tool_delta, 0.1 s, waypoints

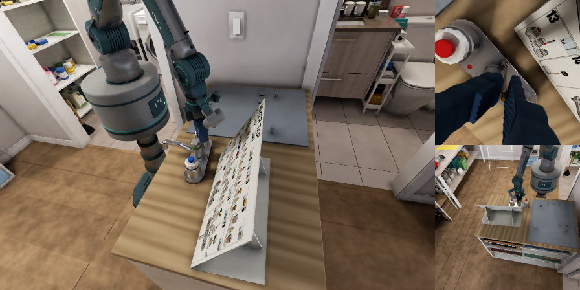R -89 491 539, 0 100 0, 40 0 -92, 7. Base. Camera 615, -6 70 71, 100 8 0

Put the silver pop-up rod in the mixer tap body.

R500500503499500501493 B500501500
